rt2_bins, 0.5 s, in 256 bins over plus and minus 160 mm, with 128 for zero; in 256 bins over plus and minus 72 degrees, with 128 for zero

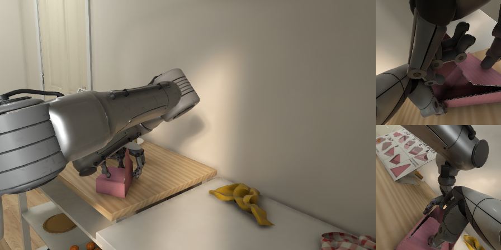R 613 113 97, 42 -1 -91, 89 21 41, 49, tips 11 1 133, 16 85 126, 7 47 80, -11 44 71. L 692 100 35, 0 0 -100, -28 96 0, 39, tips 12 -13 134, 24 -79 135, 8 -57 138, -11 -61 131. Base. Camera -103 -596 527, 84 48 -27, 51 -86 6

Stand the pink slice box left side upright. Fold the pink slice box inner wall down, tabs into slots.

0 125 126 127 128 128 128 152 128 128 128 128 128 128 128 128 128 128 128 128 128 128 128 128 128 128 197 128 128 128 128 128 128 128 128 128 128 128 128 128 128 128
